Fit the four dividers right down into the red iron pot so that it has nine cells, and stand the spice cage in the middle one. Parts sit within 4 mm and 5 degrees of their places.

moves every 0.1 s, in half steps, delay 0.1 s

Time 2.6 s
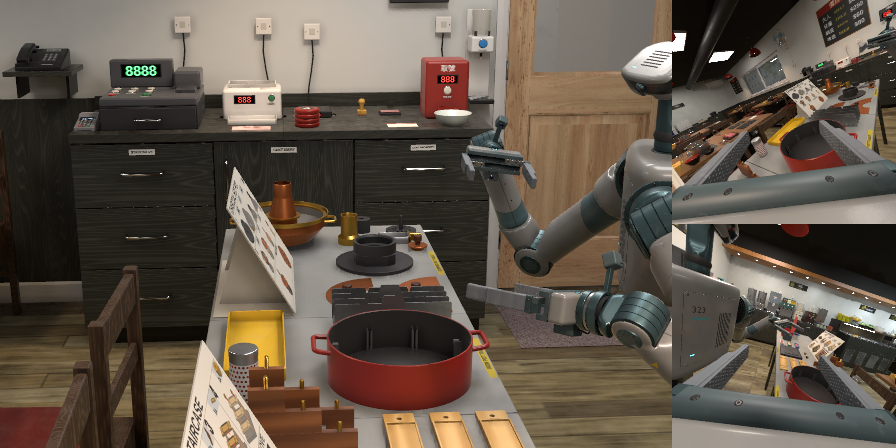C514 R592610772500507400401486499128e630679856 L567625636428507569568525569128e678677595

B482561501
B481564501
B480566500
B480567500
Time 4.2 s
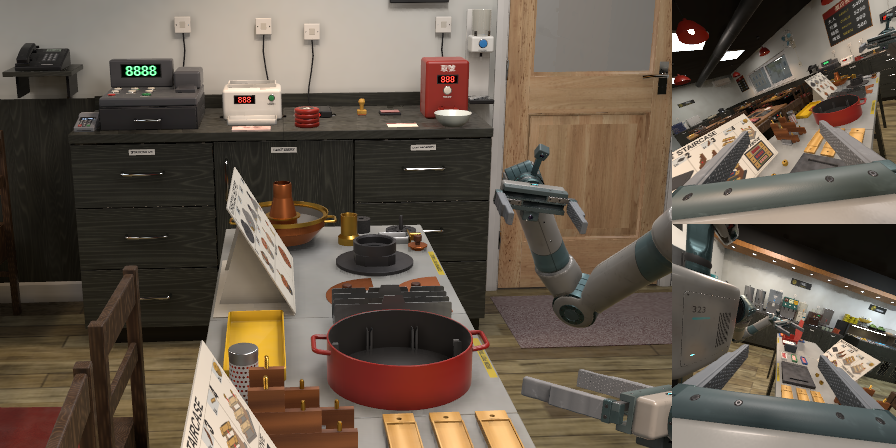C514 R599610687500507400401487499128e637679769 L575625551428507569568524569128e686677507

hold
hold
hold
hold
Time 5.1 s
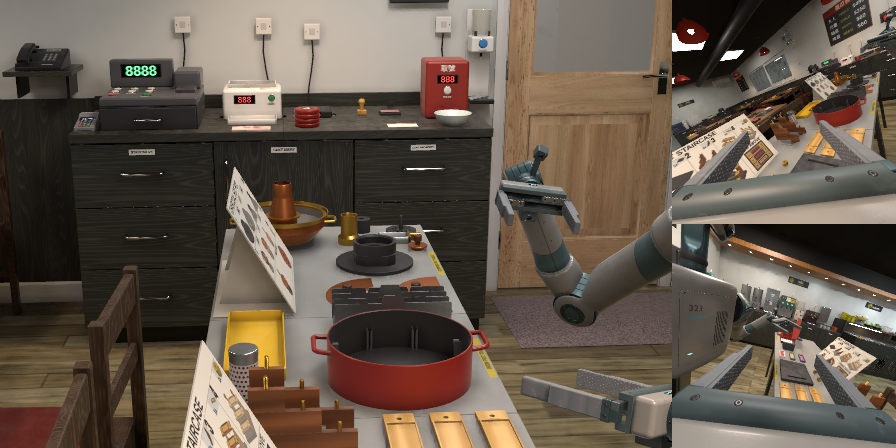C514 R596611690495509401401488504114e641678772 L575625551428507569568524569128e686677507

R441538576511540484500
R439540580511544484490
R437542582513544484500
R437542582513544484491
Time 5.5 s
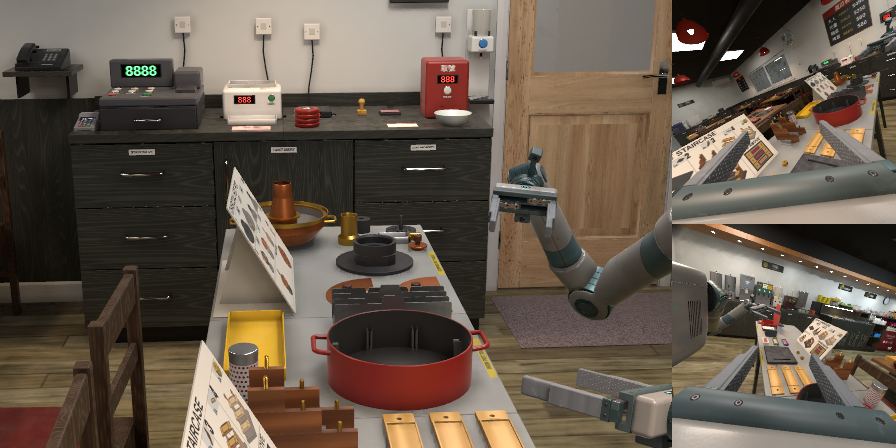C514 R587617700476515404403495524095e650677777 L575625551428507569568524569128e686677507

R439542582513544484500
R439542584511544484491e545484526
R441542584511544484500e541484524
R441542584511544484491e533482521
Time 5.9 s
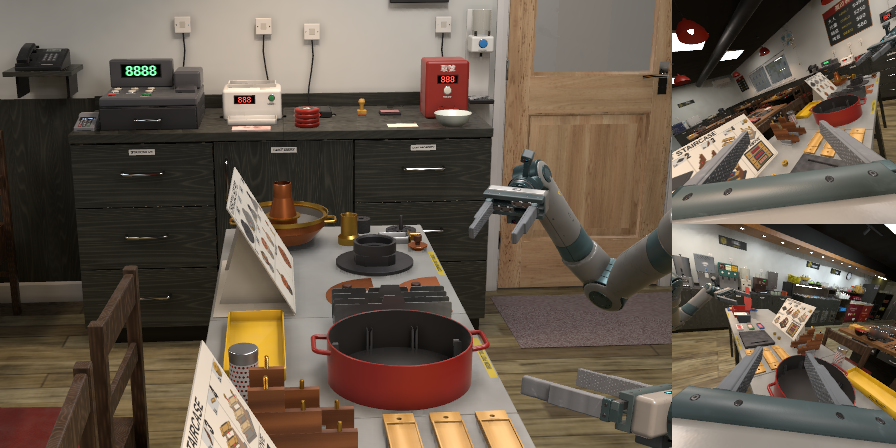C514 R576625714454525415412502548077e659674783 L575625551428507569568524569128e686677507

R441542584513544484500
R441542586513544484491
R442542588513546484500
R442542588511546484490
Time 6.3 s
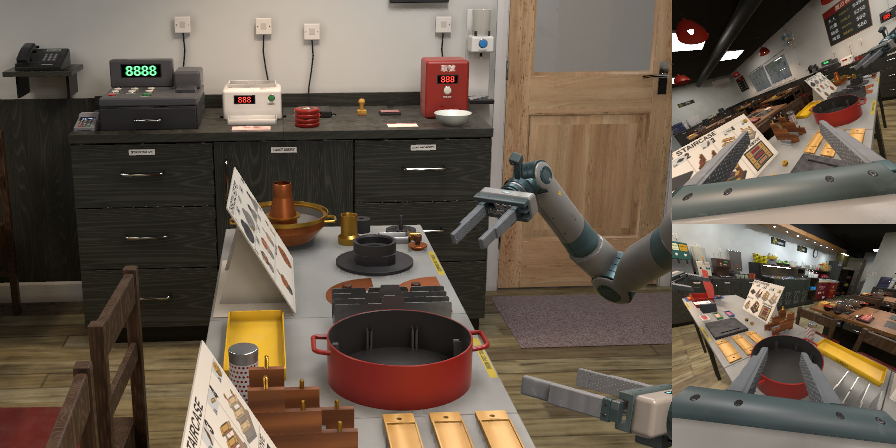C514 R564633731435536433430506571059e665670788 L575625551428507569568524569128e686677507

R444542588511546484500
R444542588513544484491
R444542588513544484500
R446542588513544484491e478486505
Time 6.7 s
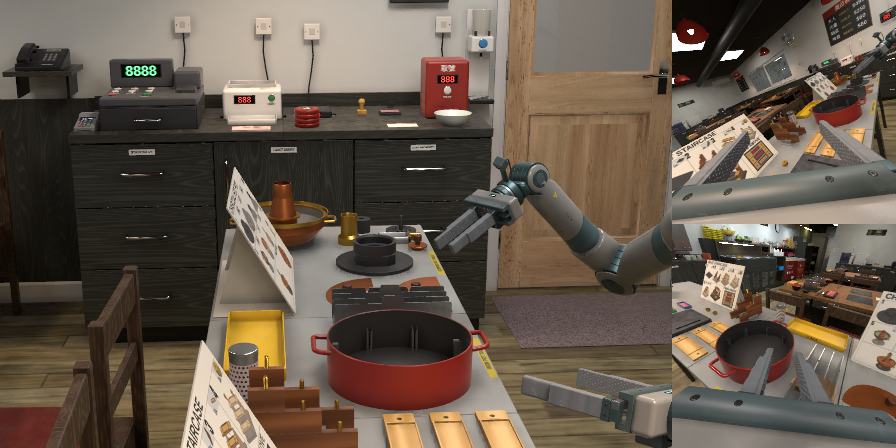C514 R555640744425545452449506586040e666667790 L575625551428507569568525569128e686677507

R446540588513544484500
R449540586511544484492
R451538582511542484500
R457538572511538486500
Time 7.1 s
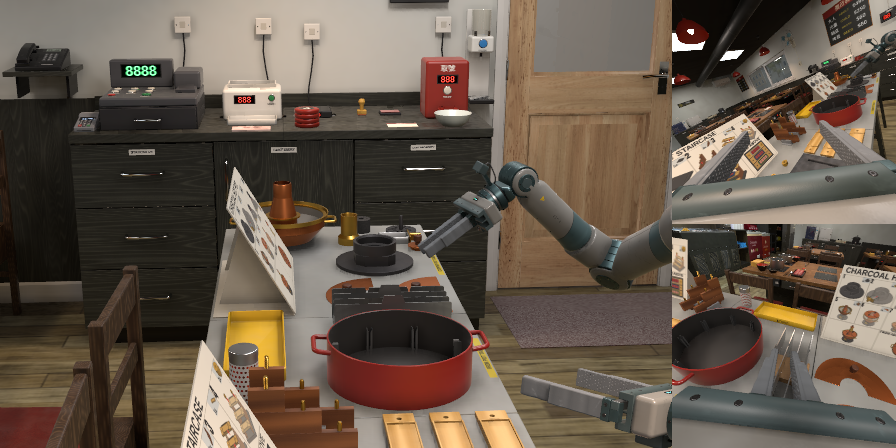C514 R544648761420556478475504597023e660664791 L575625551428507569568524569128e686677507

R462540553508528490500
R469540531506518494500
R475534513
R484524505502504500503
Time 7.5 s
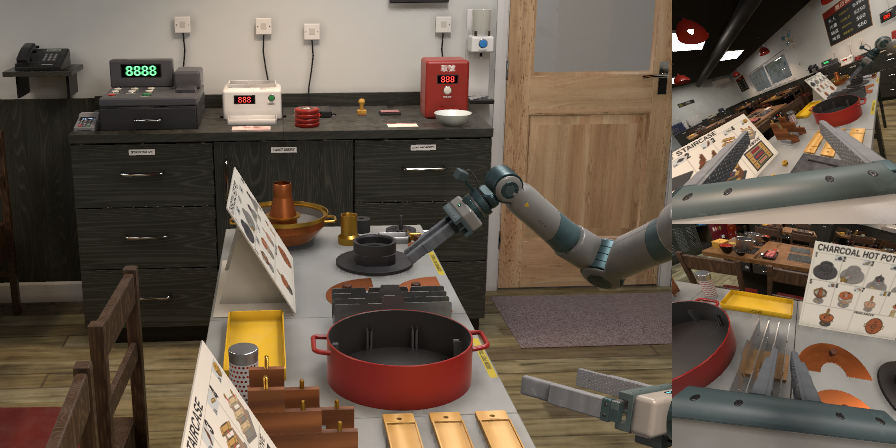C514 R537655769422562493491500600023e656665789 L575625551428507569568524569128e686677507

R492514502
R496508500500500500496
hold
hold
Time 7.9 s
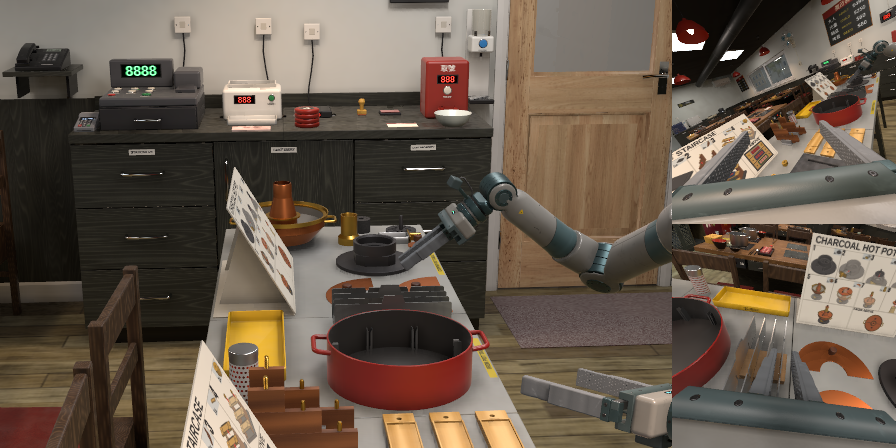C514 R536658770422562494492500600022e656666788 L575625551428507569568524569128e686677507

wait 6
R504496498
hold
hold
hold
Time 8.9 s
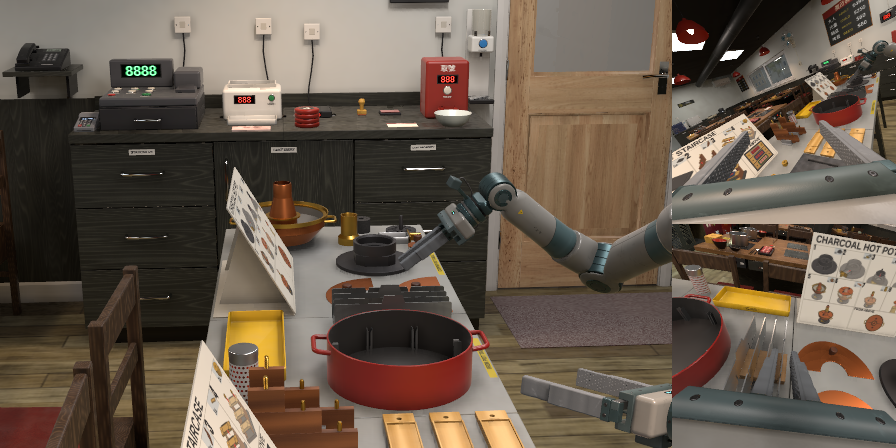C514 R536658769422562494492500600023e656666788 L575625551428507569568524569128e686677507

R488518500500502500503
R474538499
R462560497500502502495
R458568498500502502493
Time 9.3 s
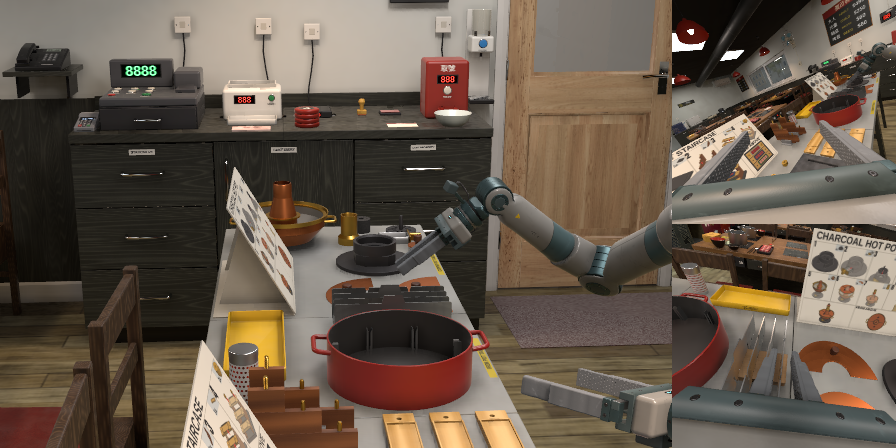C514 R533662769422562494492500600022e655667787 L575625551428507569568524569128e686677507

R462564497
R470554499500500500497
R478546497500500500500
R484538499
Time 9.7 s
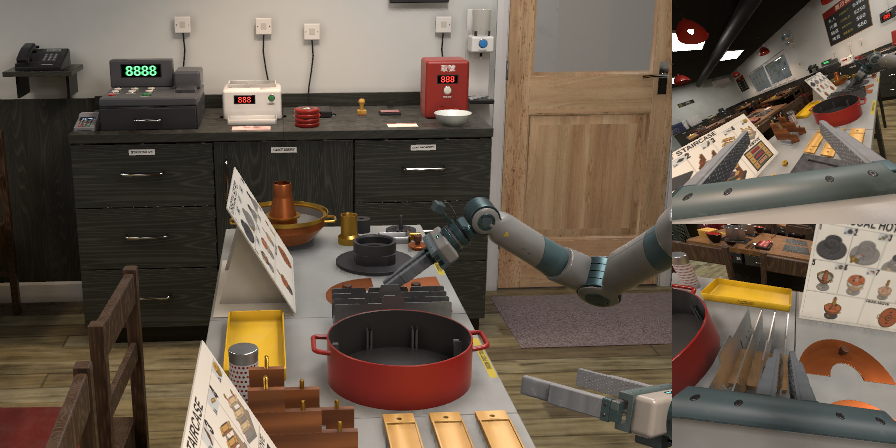C514 R526674769421562494493500600016e653673782 L575625551428507569568524569128e686677507

R492524500
R498512500
hold
R502498500500500500485
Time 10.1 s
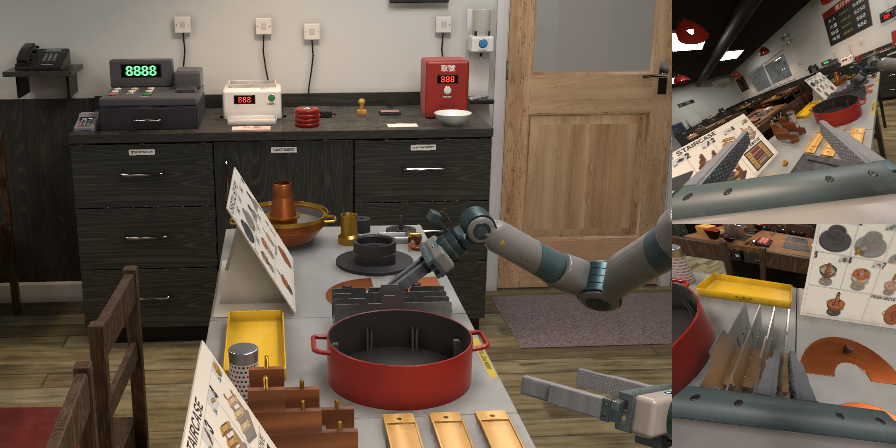C514 R525677769421561494493500600016e653674781 L575625551428507569568524569128e686677507

hold
hold
hold
R500494500
R502474500
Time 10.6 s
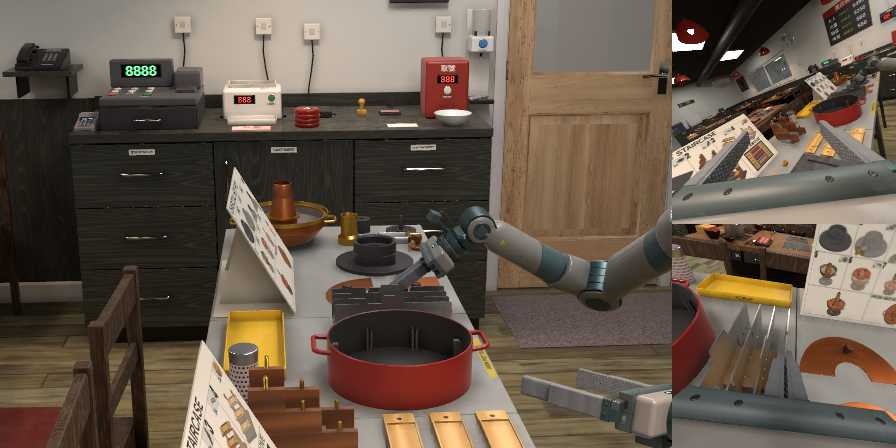C514 R525677769421562494493500600003e653674781 L575625551428507569568524569128e686677507

R502450500
R502416500e470470511
R502392498
R502372498
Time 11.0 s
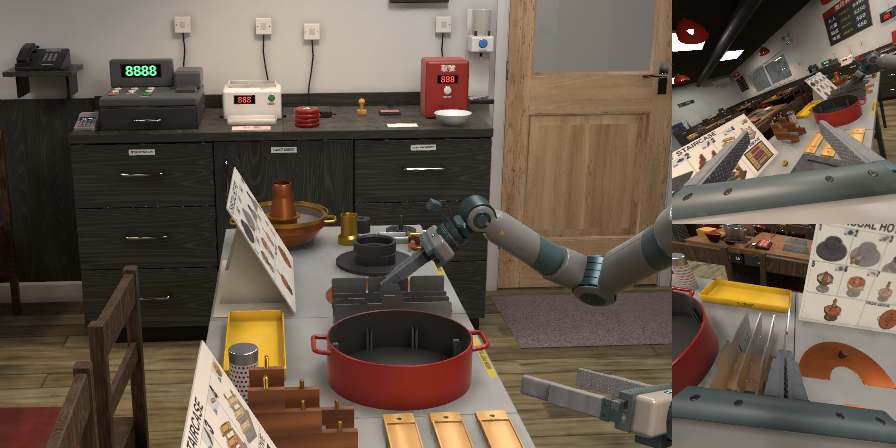C514 R525666769422562494493500600003e648670783 L575625551428507569568525569128e686677507

R502368492500496502500
R499394470500484502500
R496430444500468502500
R491466422500458502500
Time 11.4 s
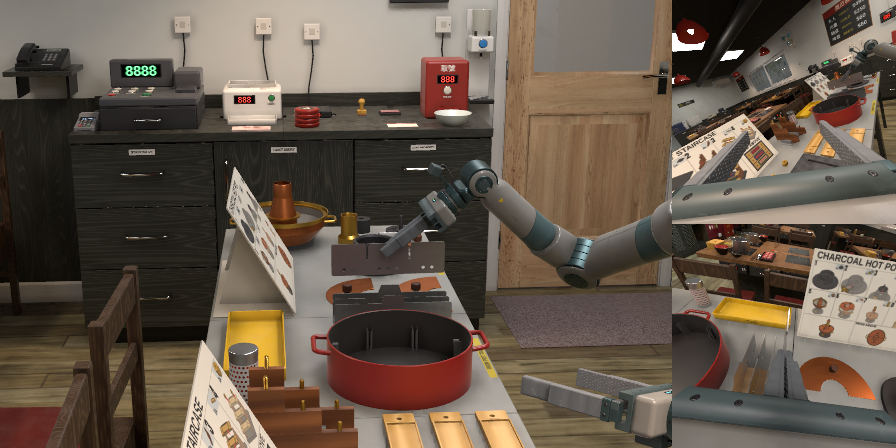C514 R524648765422562488485500599003e640661786 L575625551428507569568524569128e686677508

R489484416500454502500
R491492412500454502500e465498483
R493494414500454500500e459498478
R495496412500452500500
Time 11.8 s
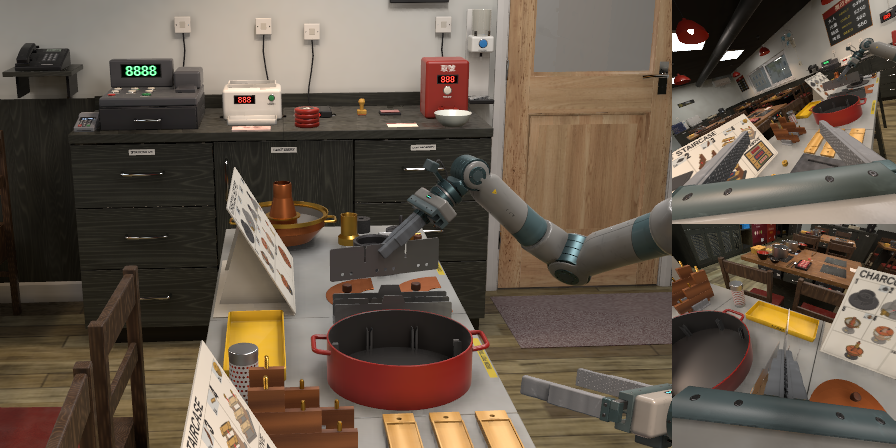C514 R523646750428562467459500591003e635659783 L575625551428507569568524569128e686677508

R493494414500452502500
R495496414500452502500
R495496414500454502500
R497496416500454500500
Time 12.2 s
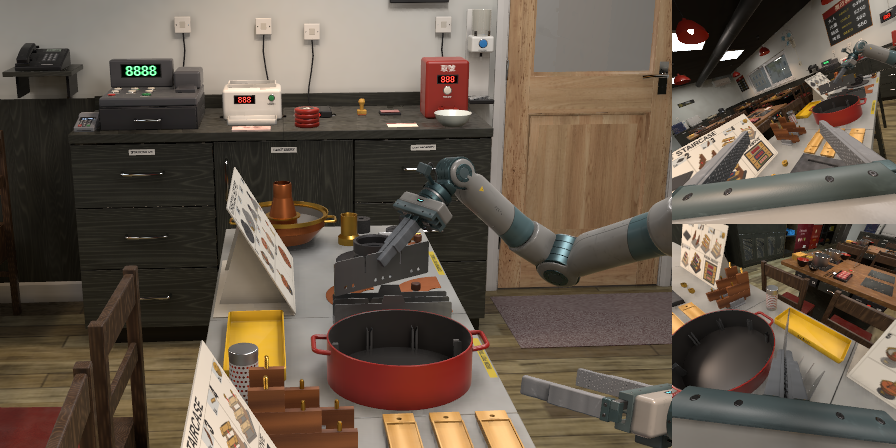C514 R521646735440561448435500576003e627658779 L575625551428507569568524569128e686677508

R497496416500454500500
R497498418500452500500
R497500418500452500500e438488454
R497500418500454502500
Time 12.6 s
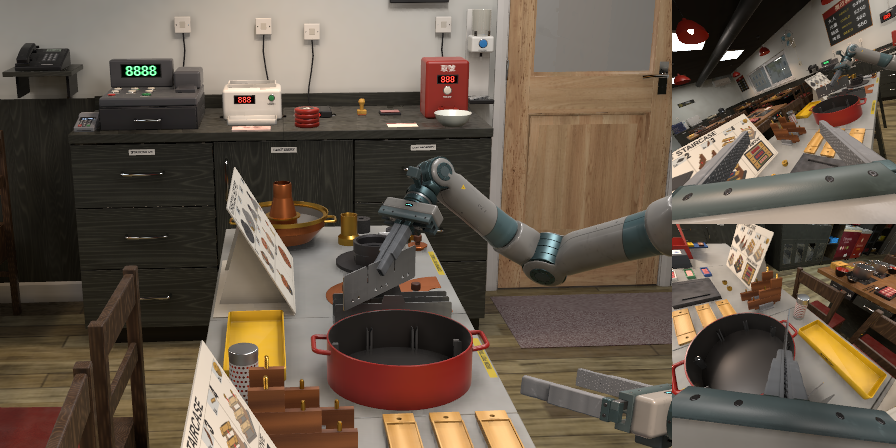C514 R520647721457562434416500554003e617655773 L575625551428507569568524569128e686677508

R499500416500454502500
R499500418500454502500
R499500420500454500500
R499500422500454500500
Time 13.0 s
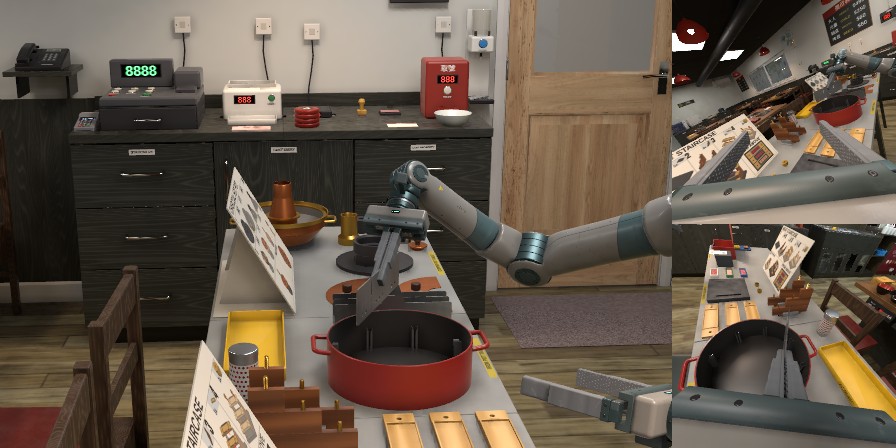C514 R520647708475561425405500532003e609653766 L575625551428507569568524569128e686677507

R499500422500454500500
R501500426500456502500
R501502434502460502500e448454452
R502514450502470502500e461466464
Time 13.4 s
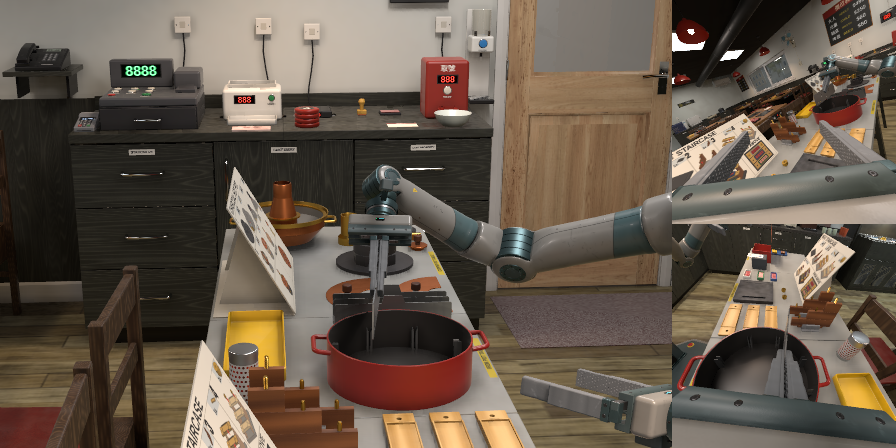C514 R519648693498561421400500502003e596646754 L574625551428507569568524569128e686677508

R501526470500480500500e479484475
R501530486
R502524496
R502512500
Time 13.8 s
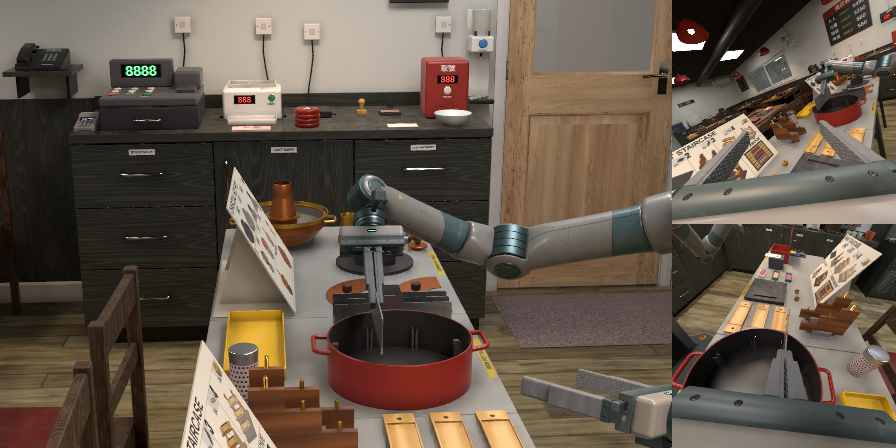C514 R519653689506561421400500493003e593644751 L575625551428507569568524569128e686677508

hold
hold
hold
R502518504500498500500
R504540504
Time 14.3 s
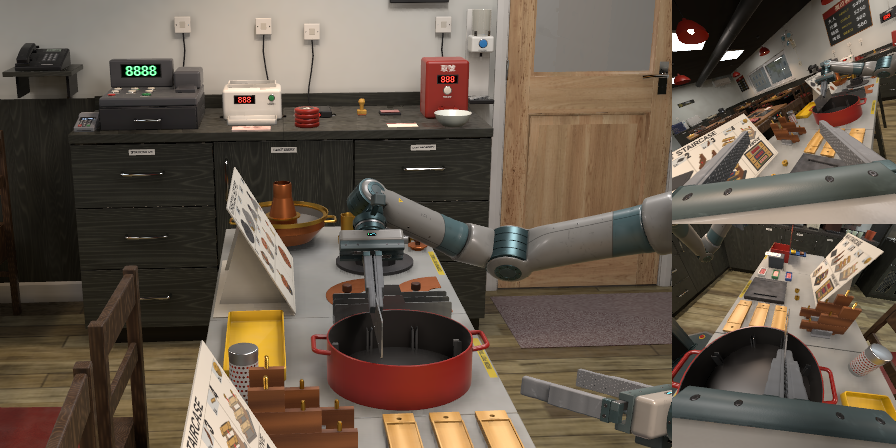C514 R519654689505562421400500493003e594645751 L575625551428507569568524569128e686677508

R504554504
R502556504
R502546504
R502540502
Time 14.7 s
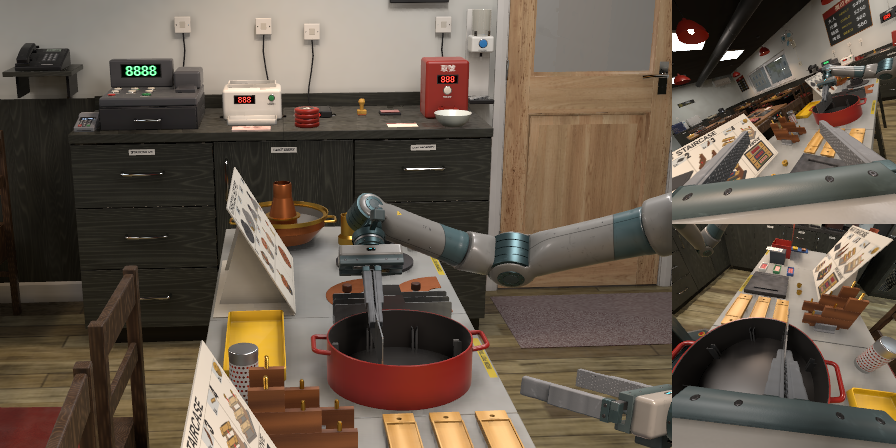C514 R519663689506562421400500492003e595648751 L575625551428507569568524569128e686677508

R502540500
R502546500
R504550502
R504546502
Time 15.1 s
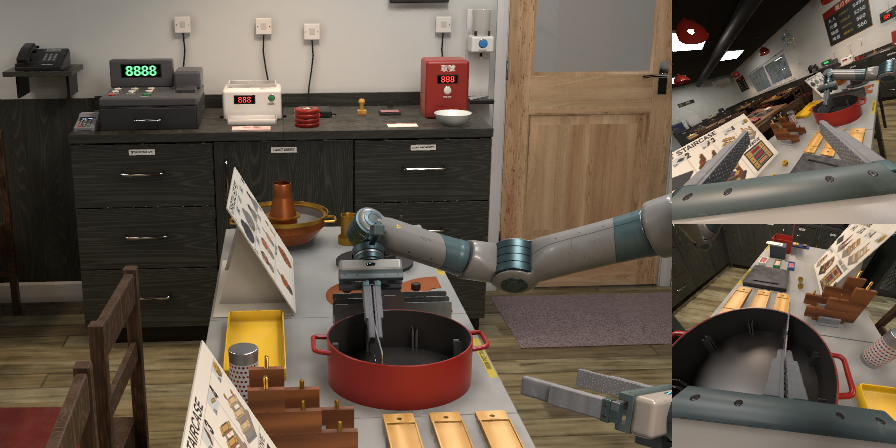C514 R519671689506562421400500492003e596651750 L575625551428507569568524569128e686677508

R502536502
R502526502
R502516502
hold
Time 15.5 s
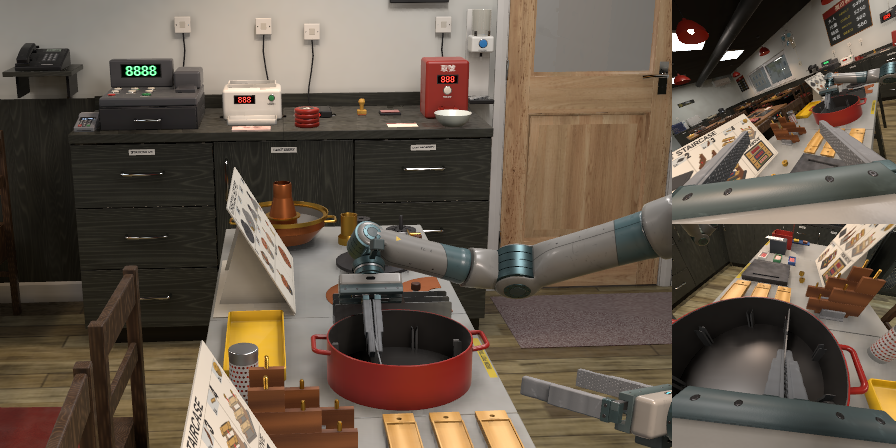C514 R519678689506561421400500492003e598655750 L575625551428507569568524569128e686677508

R504504502502500500500
hold
hold
hold
R502496502500500500500
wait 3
R502498500500500500514
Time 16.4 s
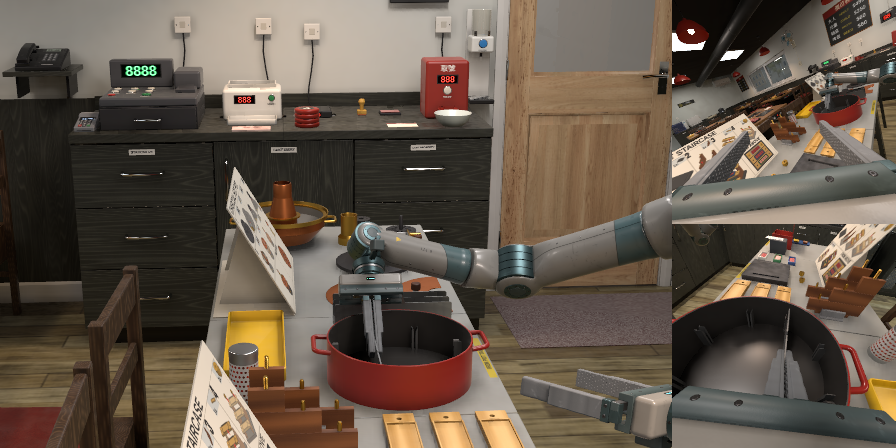C514 R519678689506561421400500492003e598655750 L574625551428507569568524569128e686677508

hold
hold
hold
R504492504
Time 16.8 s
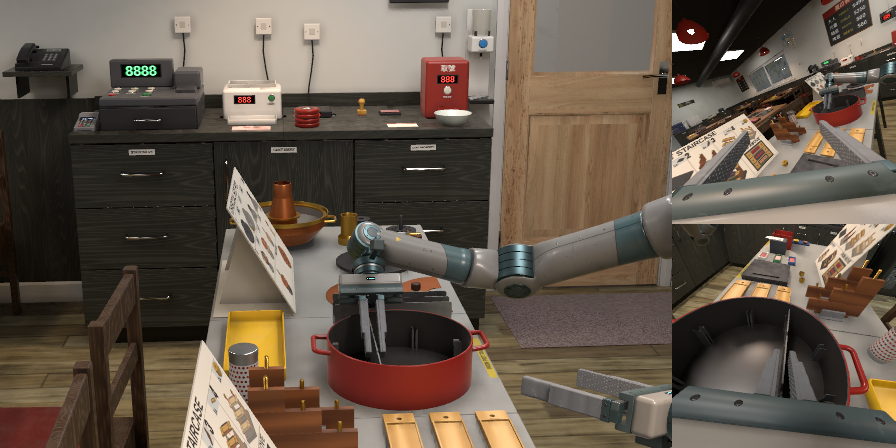C514 R519678689506561421400500492017e598655750 L575625551428507569568524569128e686677508

R504470508502498500500
R503442514502500500506
R503410522500504500500
R505400532500512500500
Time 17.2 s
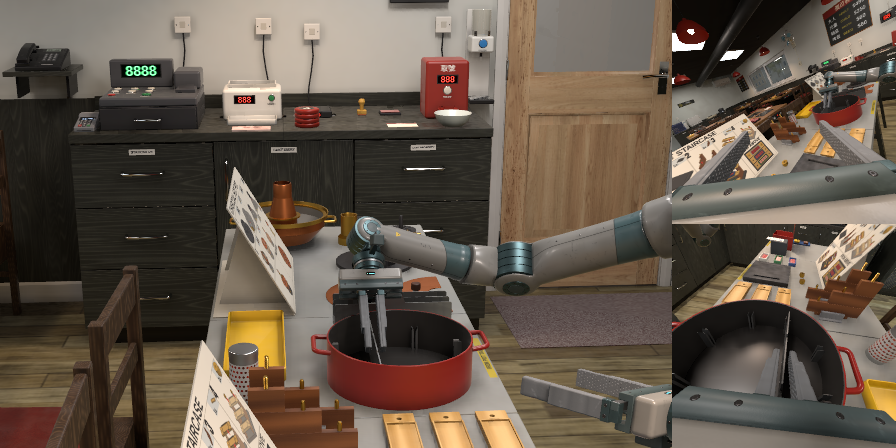C514 R519672691506562422400500492023e597651752 L575625551428507569568524569128e686677508

R510420544500526500500
R514450553500538500500
R518476557498544500500
R520484559498546500500
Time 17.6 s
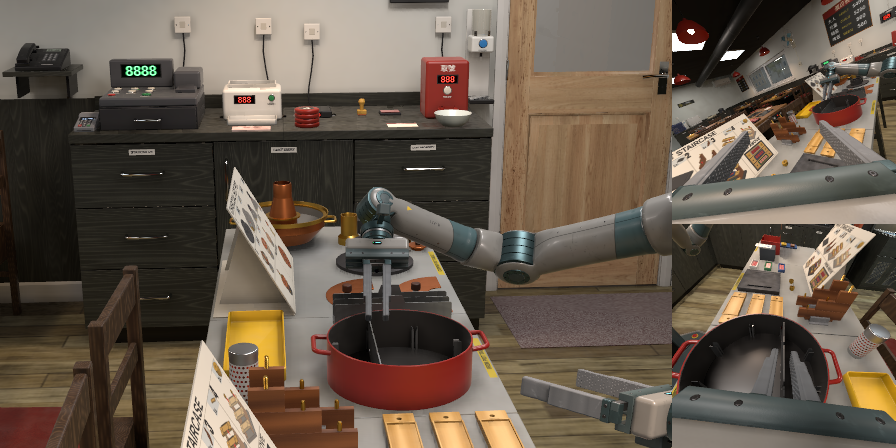C514 R520660698494563422400500508023e604651762 L575625551428507569568524569128e686677508

R520486559498546500500e572536557
R520486559500546500500
R520488559500546500500
R520488561500546500500
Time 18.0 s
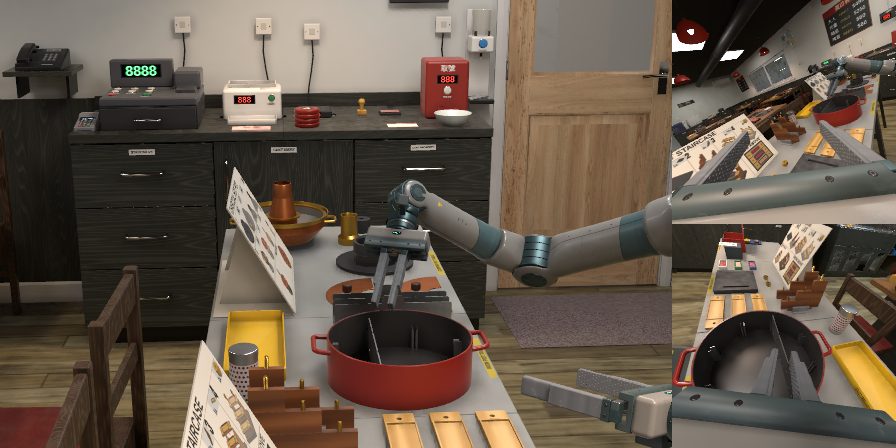C514 R523658707475562426405500532023e613656769 L575625551428507569568524569128e686677508

R520490563498546500500
R522490563498546500500
R524492563500546500500
R526492563500546500500
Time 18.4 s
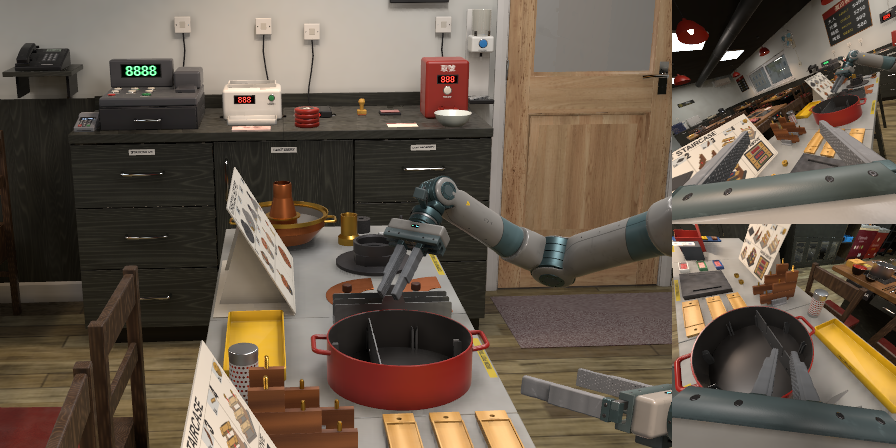C514 R526656717456562436418500557023e626659778 L575625551428507569568524569128e686677507

R526494563500546500500
R528496563500546502500
R528500563500546500500
R529500565500546500500e557510520
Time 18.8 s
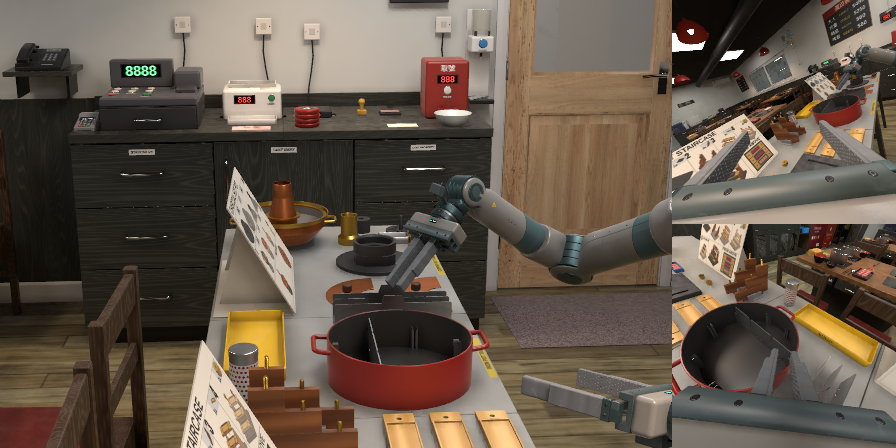C514 R530655728440563451437500577023e638659785 L575625551428507569568524569128e686677507

R529500565500546500500e553508518
R531500565500546500500
R531500567500546500500
R531500565500546500500
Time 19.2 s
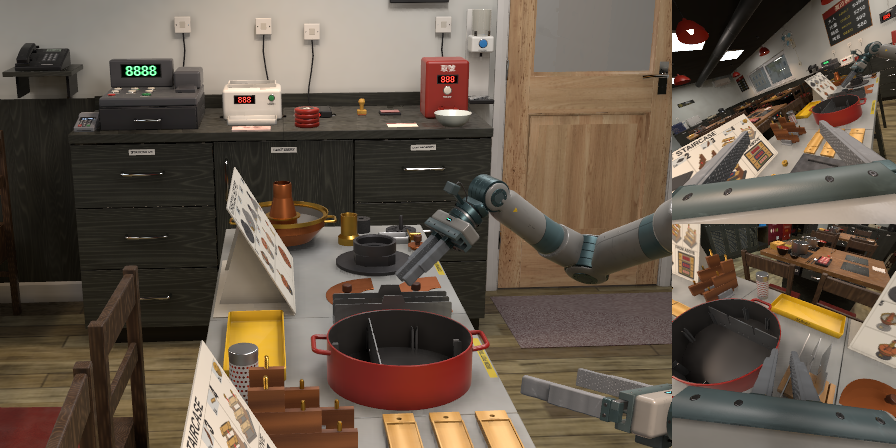C514 R535656739428563469460500592023e648660789 L575625551428507569568524569128e686677507

R530500561500544500500
R522506551500538500500
R509518536500526500500
R495526522500516500500
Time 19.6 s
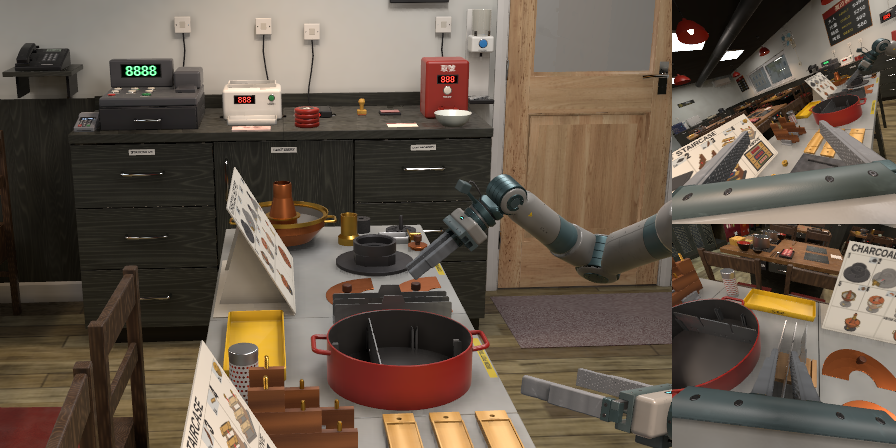C514 R540657751423562490487500599023e654662791 L575625551428507569568524569128e686677507

R488526510
R490518504
R494510500
hold
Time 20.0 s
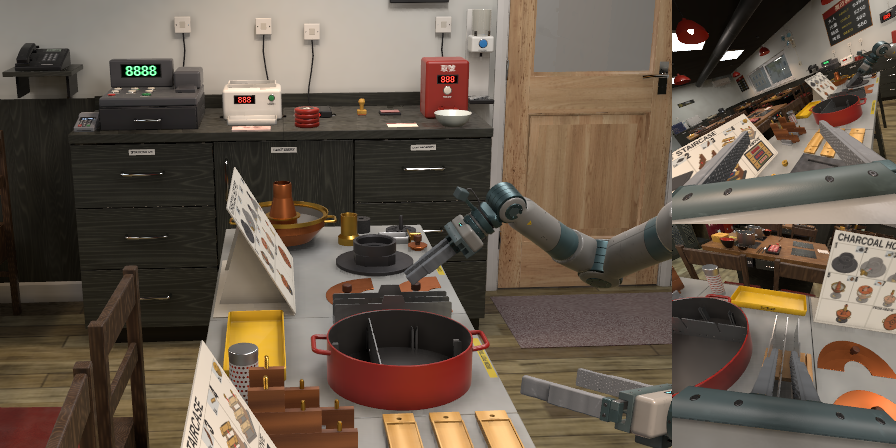C514 R538661753422563493492501600023e654664789 L575625551428507569568524569128e686677507

hold
hold
R488514500500500500503
R472530499
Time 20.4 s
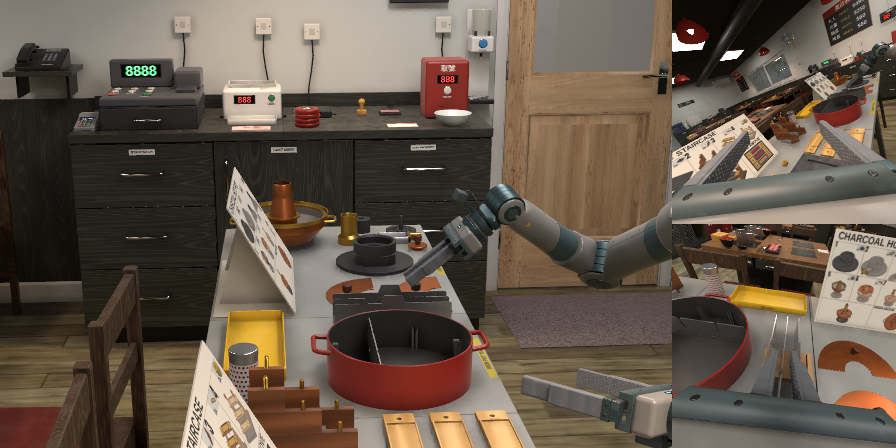C514 R538661753422562494492500600024e654664789 L575625551428507569568524569128e686677507

R458546498502502502495
R452552498502502502492
R458552496
R468546499
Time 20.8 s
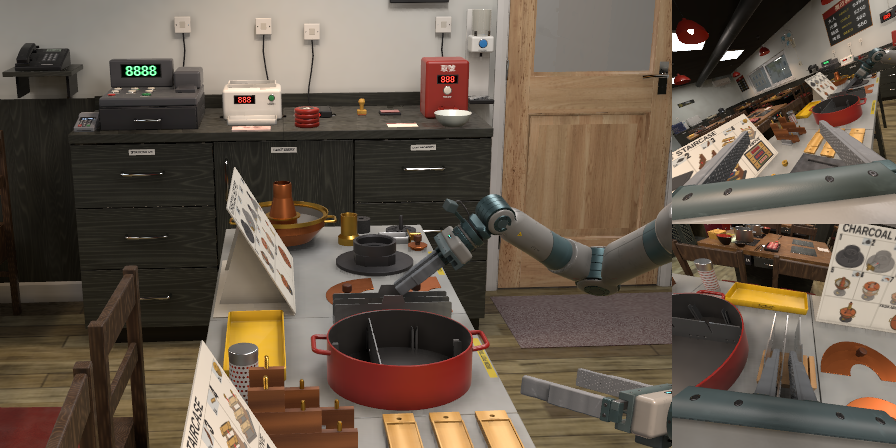C514 R530669752422562494493500600018e651669784 L575625551428507569568524569128e686677507

R480540499
R486534499
R492522500
R498512500500500500503
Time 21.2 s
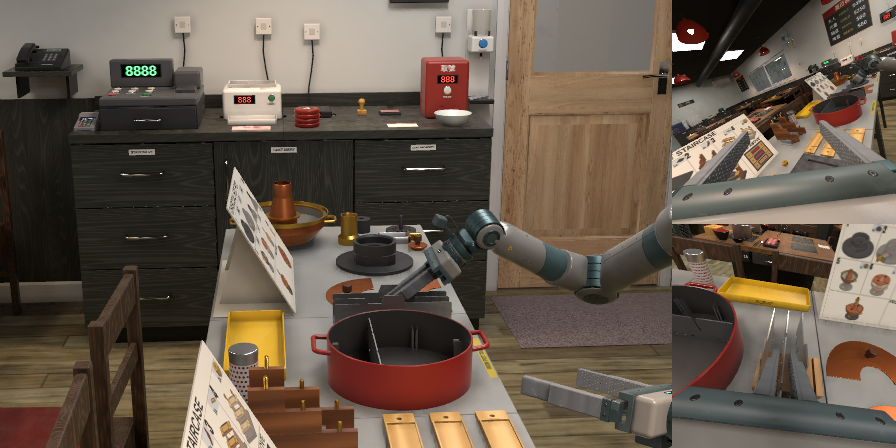C514 R526676752422562495493500600018e650672782 L575625551428507569568524569128e686677507

hold
R502498500500500500480
hold
hold
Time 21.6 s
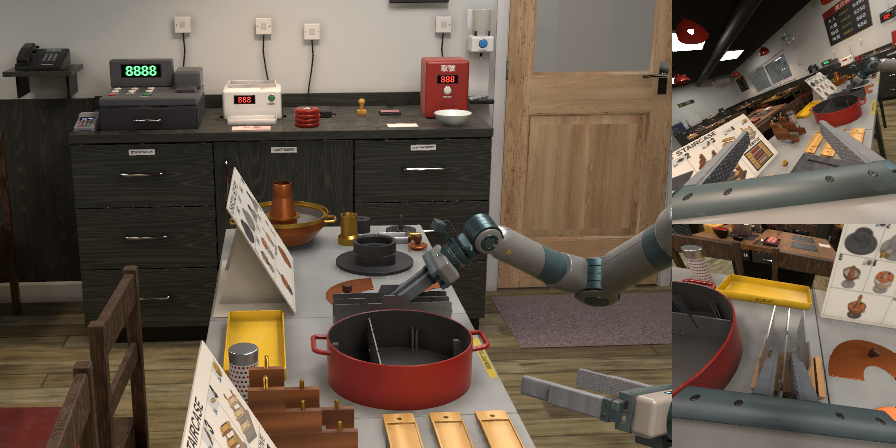C514 R526677752422562495493500600021e650672782 L575625551428507569568524569128e686677507

hold
R502494500
R502476500
R502450500
R502416500
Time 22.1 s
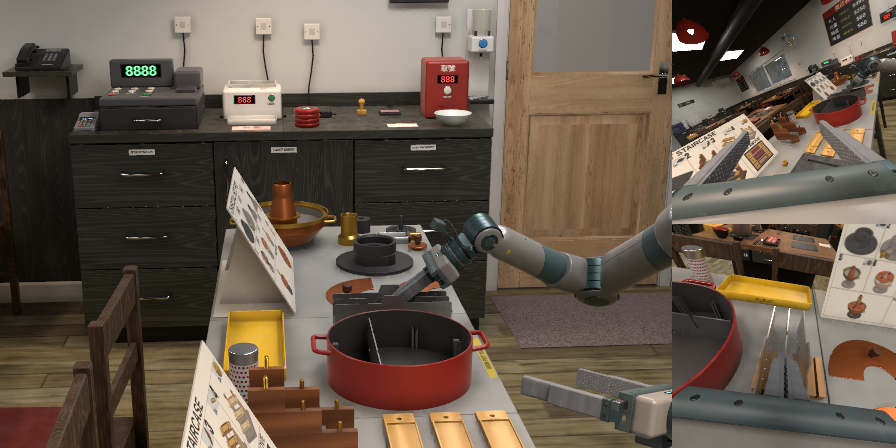C514 R526676752422562495493500600003e649671782 L575625551428507569568524569128e686677507

R502390500
R504372498
R504368494500496502500
R507396476500484502500
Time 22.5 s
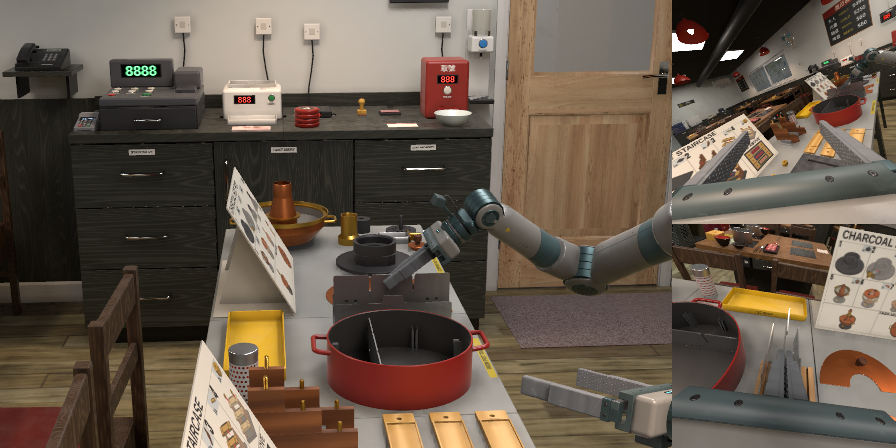C514 R526661752422562495493499600003e643665784 L575625551428507569568524569128e686677507

R510430456500470502500
R512466440500458500500
R515484435500454500500
R515492433500452500500
